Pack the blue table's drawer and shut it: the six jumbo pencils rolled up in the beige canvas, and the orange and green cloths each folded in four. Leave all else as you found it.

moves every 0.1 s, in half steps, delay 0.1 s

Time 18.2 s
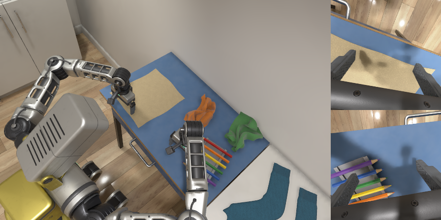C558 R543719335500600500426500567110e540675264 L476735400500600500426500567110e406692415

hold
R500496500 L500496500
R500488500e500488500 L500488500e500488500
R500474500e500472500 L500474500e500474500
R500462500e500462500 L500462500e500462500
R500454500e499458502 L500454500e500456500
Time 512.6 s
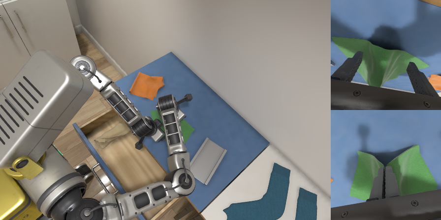C558 R539722383532590530567500426002e533681296 L522734368540584537433500574085e447654382

R497494500503500497500 L515520513
R497494497503500497500 L514520512
R499494499 L511516509
L507510505
R500498500 L503504503
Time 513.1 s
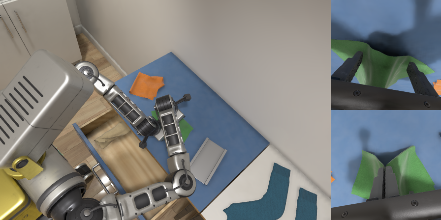C558 R539721382534588531567500426002e533681295 L526739371540584537433500574085e448658381

L501502501
hold
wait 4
L500498500
hold
hold
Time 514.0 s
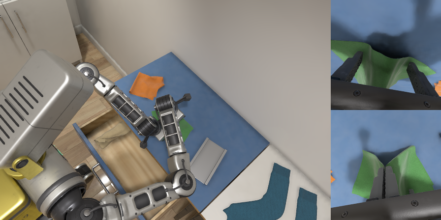C558 R539720382534589531567500426002e533681295 L526739371540584537433500574085e448659381

hold
L500500500500500500493
hold
hold
hold
L499500501500500500491
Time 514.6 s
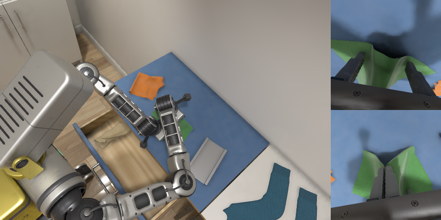C558 R539720382534589531567500426002e533681295 L526739371540584537433500574078e448659381

hold
hold
hold
L500500500500500500491
hold
hold
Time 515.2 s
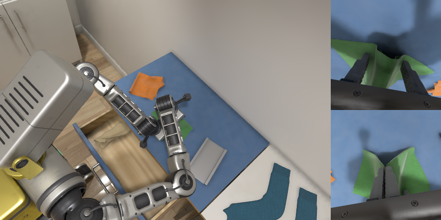C558 R539720382534589531567500426002e533681295 L526739372540584537433500574060e448658381

hold
L499500501500500500492
hold
hold
hold
L500500500500500500491
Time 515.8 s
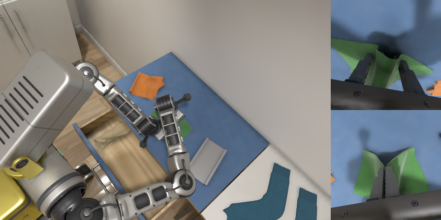C558 R539720382534589531567500426002e533681295 L526739372540584537433500574052e447658381

hold
hold
hold
L499502501500500500490
L499502501500500500490
hold
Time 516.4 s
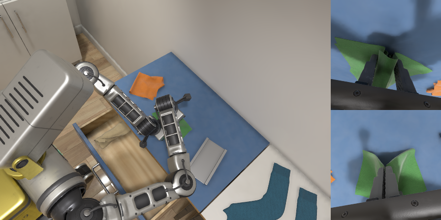C558 R539720382534589531567500426002e533681295 L525739372540584537433500574033e447658381

hold
L500500500500500500490
L500500500500500500490
L500500500500500500503
hold
L499500501500500500490
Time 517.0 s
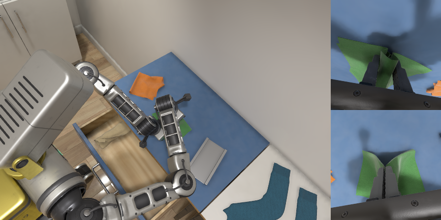C558 R539720382534589531567500426002e533681295 L525739372540584537433500574026e447658381

hold
hold
hold
L500500500500500500492
L499500501500500500492
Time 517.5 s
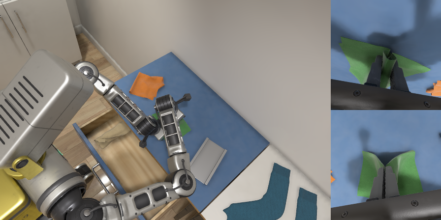C558 R539720382534589531567500426002e533681295 L525739372540584537433500574007e447658382

hold
hold
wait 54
L500500500495504494511
L500498500491508490521
L500498500489510491500
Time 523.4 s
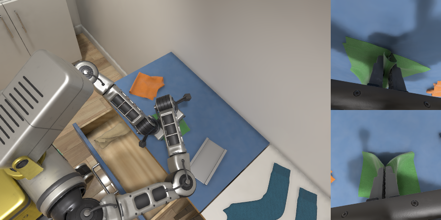C558 R539720382534589531567500426002e533681295 L525739372542584535434502575019e446658383

L500498497489510491510
L500498497488510490500
L499496499488510490510
L499496499488510490500
L497496497489510491509
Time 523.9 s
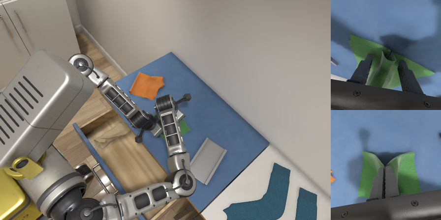C558 R539720382534589531567500426002e533681295 L525738372554582520443518580048e439658392

L497494497491510490500
L499494496489510488500
L499496496488510490500
L499496499489508491500
L499498499493506495500
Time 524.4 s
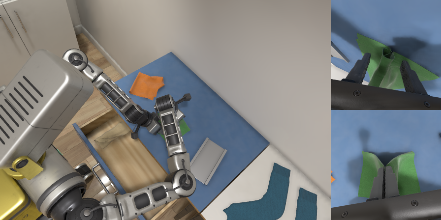C558 R539720382534589531567500426002e533681295 L525737371562578507452531582057e434660396

hold
hold
L500500503497502497493
L500500503495504494487
L499500501495506494500
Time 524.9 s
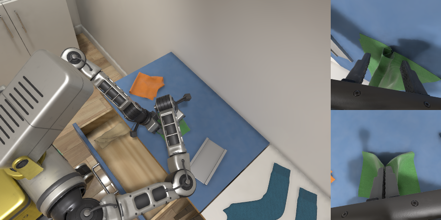C558 R539720382534589531567500426002e533681295 L524737371565576502456535583057e432661398

L500500500495506494494
L500500500493504495500
L500500500493504495493
L500500503495506494500
L500500503495506494494
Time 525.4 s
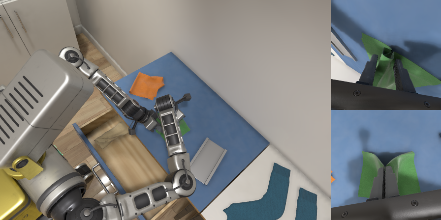C558 R539720382534589531567500426002e533681295 L524737371568573494462542582031e429662401

L500502500495504494500
L500504500496502496494
L501504501
L501502501500502500490
L503502500500502500493
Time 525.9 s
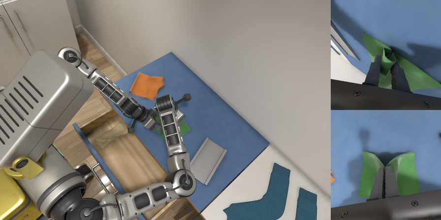C558 R539720382534589531567500426002e533681295 L524737371571569489467547582009e427664402

L501502501500500500497
L500504500500500500495
L500504503
L500502503500500500504
hold
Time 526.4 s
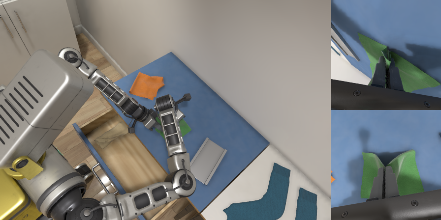C558 R539720382534589531567500426002e533681295 L525738372571569489468547582004e427665402

L500500500500500500495
hold
hold
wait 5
R500498500 L499498499500498503500
R499496499 L499496499503496506500
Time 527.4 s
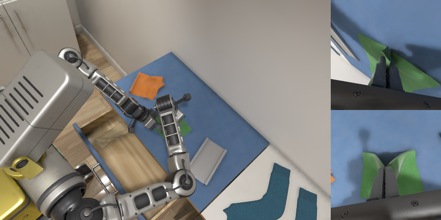C558 R539720382534589531567500426002e533681295 L525738372571569489468547582003e427665402

R499492499497500503500 L496490496505494509500
R499490499496500504500 L493484493506492513500
R497486500494500505500 L495478491508490517500
R496484498494500508500 L493476493509488519500
R494484497494500508500 L491474490510488520500
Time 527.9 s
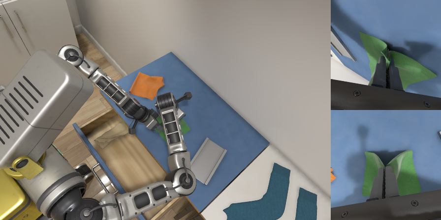C558 R538718382531591528567500426002e533679296 L523734370563578498456538582003e432655398

R494484497494500505500 L491474490510490520500
R494482497494500505500 L491474490509490519500
R495482494493500507500 L491472490509490519500
R493482493493500507500 L489472488508492517500
R492482491495502507500 L488472487508492517500
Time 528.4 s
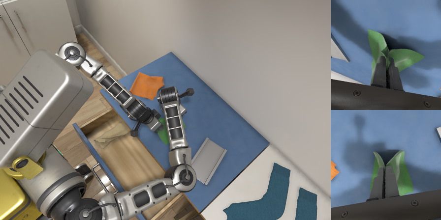C558 R537713381525594522567500426002e532676299 L521726367547587511443521579003e437646391

R492480491497502506500 L488472487508492517500
R492480491494502505500 L489472485508494517500
R491482490494502505500 L489474485506496516500e515476472
R489482488496502504500 L487474485505496514500
R489482485496502504500 L485474484505498514500
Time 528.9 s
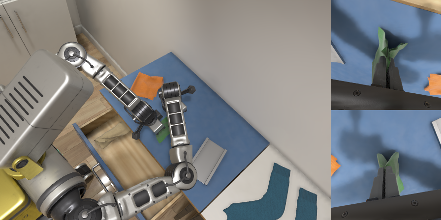C558 R534708378520596518566500425002e533673299 L517719364532593519436506577003e441639384

R488484484495502507500 L485474484504498513500
R488486484495502507500 L484476482500500508500
R485486481496502504500 L482478481497502506500
R482486481496504504500e508480490 L481480479497502506500
R484486479496504504500e510468488 L480480478497502506500
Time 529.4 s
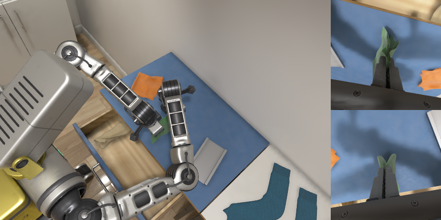C558 R530703373516598513565500424002e534670298 L513712359524595520436500577003e441635383

R485488478496502504500e511472482 L480482478497502506500
R484490477497502506500e509478483 L480484478497502506500
R483490475497504506500e509476483 L481486477497504503500
R481492474497504503500e508482485 L480488475497504503500
R484494477497502503500e506488486 L480490478498502504500
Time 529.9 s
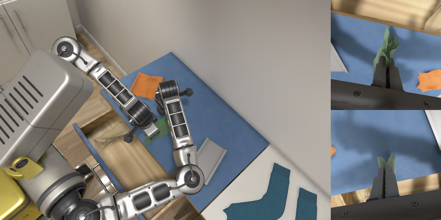C558 R526700367512599510562500421002e536664293 L507708352521597516438500579003e439633383

R487496480497502503500e505492487 L484492482498502504500
R489498485e506488489 L489496485
R493500493e502488493 L493498490
R497500497e502494496
hold
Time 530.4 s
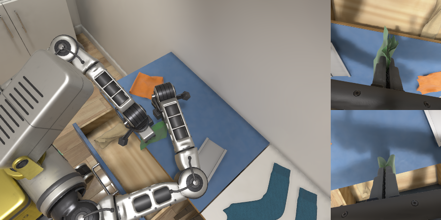C558 R523700363511599508561500421002e537661291 L504706348519597515439500579003e439631382

hold
R500500500
hold
hold
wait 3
R499500496 L499500496
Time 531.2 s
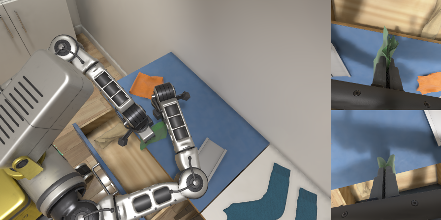C558 R523700363511599508561500421002e537661291 L504706348519597515439500579003e439631382

R499500490500502500500 L498500491499502499500
R498500480499502499500 L497500481497502497500
R497500473496502498500 L495500474496502498500
R496500463494504497500e507488478 L493500463496504498500
R496502455493504495500e508480471 L492500456494506497500
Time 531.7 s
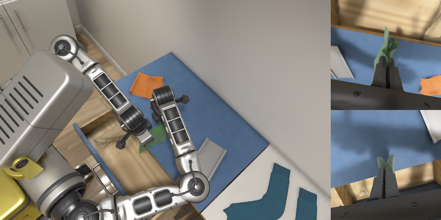C558 R522700356513599506559497420002e539660287 L503706342521597511441503581003e439631381

R495502450493504495500e509484468 L495500453493506495500
R498502450493506495500e506478471 L497502452492504497500
R499504449492504494500e506478468 L497504452492504497500
R499504449492504494500e504484472 L498504450492506494500
R501504450490504495500e504480469 L501502450492506494500
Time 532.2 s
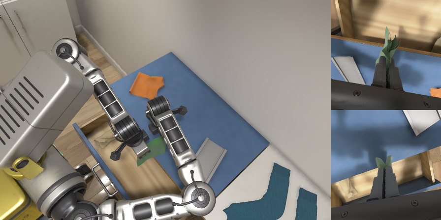C558 R521700342519598499556488418002e541655278 L502707329525597503445512583003e442631378

R502506449490504495500e503478468 L501504450490504495500
R505506449492502494500e503490468 L504506451490502495500
R506508451492502494500e501494472 L506508451492504494500
R511510452490502495500e501492469 L511510452492504494500
R512512454490502495500e500488470 L511512452492502494500
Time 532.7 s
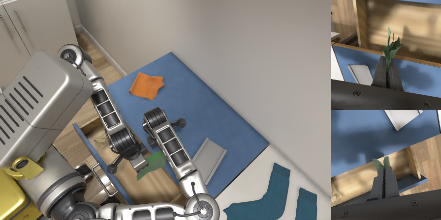C558 R523702328523597490553479418002e541651269 L503709315530595494449521583003e446634373

R512518454490502492500e501494469 L512518454492502494500
R513522455490502492500 L512522457492502494500
R515526460490502495500 L515526460492502494500
R514530462493502495500 L514528462492502494500
R513534467493500495500 L513534467492504494500
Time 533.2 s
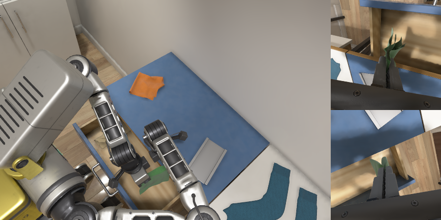C558 R526708318528594482550470419002e541652263 L506714304535593487452529582003e450637368

R511536474493500495500 L513536472493502495500
R512542481496500496500 L512542481494500497500
R511544485497500497500 L511544485e514550495
R508546488 L508546488497500497500e512576508
R508546490497498497500 L506546489497498497500e510586508
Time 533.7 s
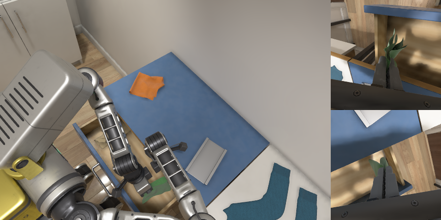C558 R529721311531593478549465420002e542658258 L510727297537591482454535581003e455651365

R507546493 L509546492e505582506
R505548493499498499500 L506546492499498499500e501576499
R502548496 L503548494e499570496
R501546499500496500500 L503548497499498499500e496562496
R499548501 L501548499500496500500e495550494
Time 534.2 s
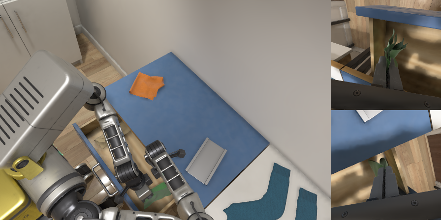C558 R531733310532592477550463422002e542662259 L511739295539590482452536580003e455669366

R496548504500496500500 L499546501500496500500e495544494
R489540515500496500500 L488540511499496499500e488542508
R481534523499498499500 L482534522e479542525
R475528529499498499500 L476528527499498499500e477532532
R475524531499498499500 L475524531499498499500
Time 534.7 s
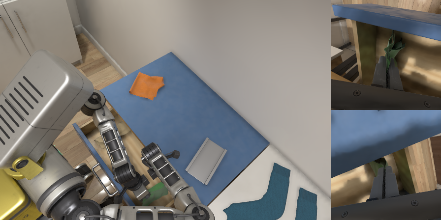C558 R527744313534591478552462424002e542668265 L509750298540590483450537578003e452681367

R475524531497498497500 L475524531497498497500
R476522530 L476524527496500498500
R484514518 L487514515
L496504504
R500500500
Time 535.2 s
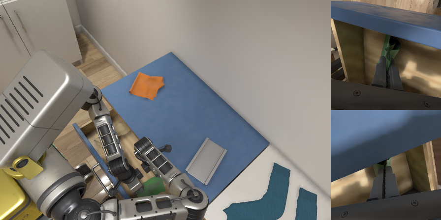C558 R522749320535591477553460425002e540673277 L503755305541589481450539577003e447685375

hold
hold
R500500500499500499500 L499500501
R497504503 L497504503
R495506507 L495506507499498499500
R494506508 L495506507
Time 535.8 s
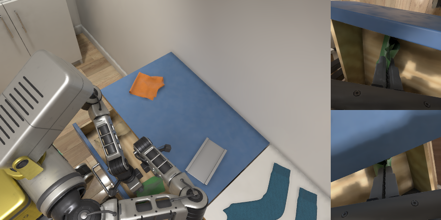C558 R521750321536590476553460425002e540673279 L503756306541589481449540577003e446686376

R494506508499500499500 L495506507
R495506507 L494506505
R495506507 L493506507499500499500
R494506508500498500500 L494506508
R494506508 L495506507
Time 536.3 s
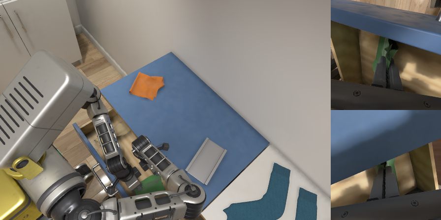C558 R520752323536590476553459426002e539675282 L501758308542589480450541576003e444687378

R495506507 L495506507
R494508505499500499500 L495506507
R493508507 L494506505
R495506507 L494508505
R495506507e497500511 L495508507
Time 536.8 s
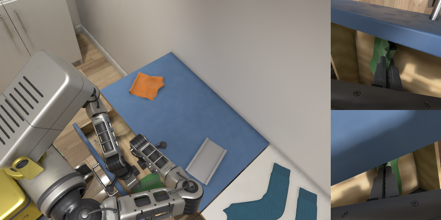C558 R518753325537590475553458426002e538676285 L500760309542589481450541576003e443688380

R495508507e497500511 L495506507
R495506507e497500511 L493506507
R495506507 L493508507
R494506508 L495508507499498499500
R494508508500498500500 L497506506
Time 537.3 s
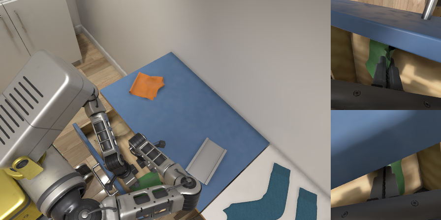C558 R517755326537590475553458426002e537676287 L498761311542588480450541576003e442688381

R495508507 L495506507500500500500
R496508504 L495508507
R494508505 L494508505
R495508507 L494508505
R495506507 L495508507
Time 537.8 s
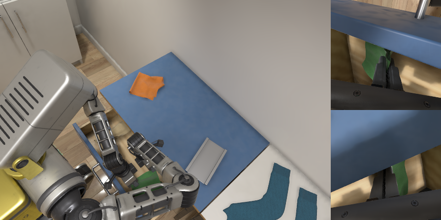C558 R515758328537590476553458427002e536678290 L497764313543588481449541576003e440690383

R495506507 L495506507
R494508508 L494506505
R494508508 L494508505500498500500
R495506507 L495508507
R494506505 L495506507
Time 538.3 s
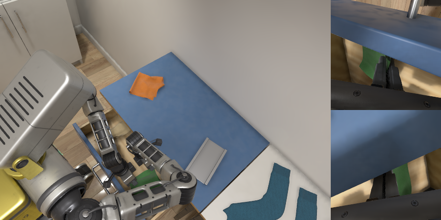C558 R514759330537590476553458427002e534680293 L495766315543588481449541575003e438691384

R494508505 L494506505
R495508507 L494508505
R495508507 L495508507
R495508507 L494508508
R495506507 L494506508
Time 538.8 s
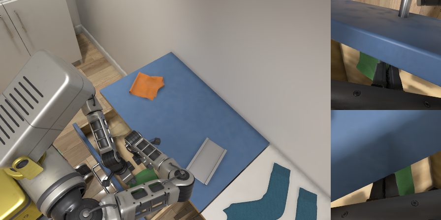C558 R512762332537590476554458427002e533682295 L494768317543588481449541575003e437692385

R494506505 L495506507
R494506505 L494508505
R495508507 L494508505
R495508507 L495506507
R495506507 L495506507
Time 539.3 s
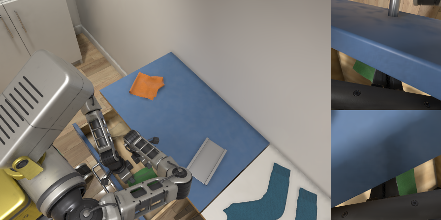C558 R511764334537590476553458427002e531683297 L492770318543588481449541575003e435692386

R494506505 L495506507
R493506507 L493506507
R495506507 L494506505
R498504504 L496504504
R499502501
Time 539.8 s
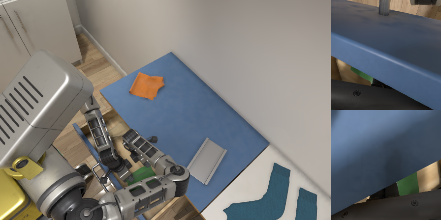C558 R509765336537590476553458427002e530684299 L491771320543588481449541575003e434693387

L500502500
hold
hold
R499500501500498500510 L499500501500500500510
R497500503499500501516 L497500503500500500515
R497500506 L497500506
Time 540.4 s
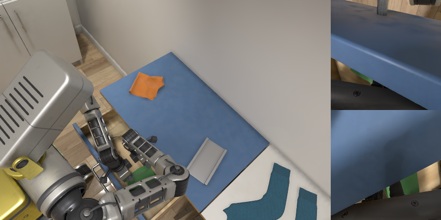C558 R509765336537590476554458427018e530684299 L491771320543588481449541575018e433693388

R497498506500500500508 L497498506500500500508
R494496505 L493496507
R491494508500500500504 L491494508500500500504
R488488511500500500500 L488488511
R487482512 L485482511
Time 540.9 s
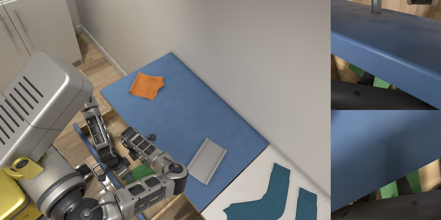C558 R507764338537590476554458427030e529684301 L488770322543588481449541575030e432692390

R482476516 L482478513
R481472518 L481472515
R479466516 L478466515
R479462516 L477462513
R478454517 L475456514
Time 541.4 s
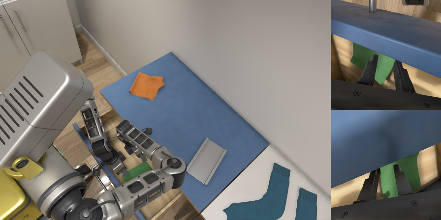C558 R502756342537590476554458427030e527682304 L483762326543588481449541575030e428688395

R477448516 L474448516
R477440516e495464521 L472442514
R478434515e493438528 L474436510
R481428512e493424525 L478430509
R484426512e492418521 L481426509
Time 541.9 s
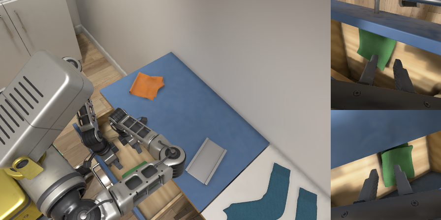C558 R496740346537590476554458427030e526672310 L476746330543588481449541575030e423678402

R487432509 L487432506
R491442505e493448507 L490444504
R496466501 L496468501
R499490501
hold
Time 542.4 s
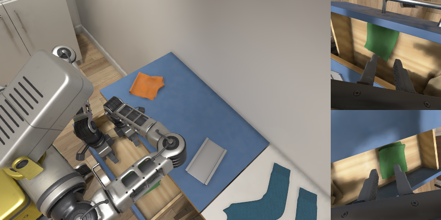C558 R493725348537590476554458427030e524656314 L473732331543588481449541575030e421666405

L500500500
L499500501
R507498502504500502500 L499496511501496501500
R513496505508500506500 L499492523504492504500
R520492507515502511500 L494488538507486510500
R528490510521502514503 L492484553509482513503
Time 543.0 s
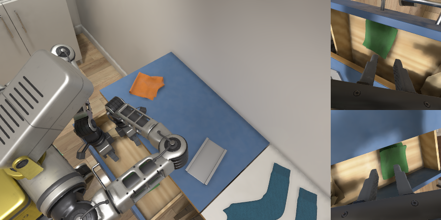C558 R495725349534592480555463425030e527656309 L473731335541590484444538574030e419663406

R534488510523502517500 L491480565511478515500e481456506
R535486511525502518500 L491478568512476516500
R536484513527502518500 L490476569512474516500
R536484513527502518500 L490476569512474516500
R535488514525504518500 L493480569511476517500
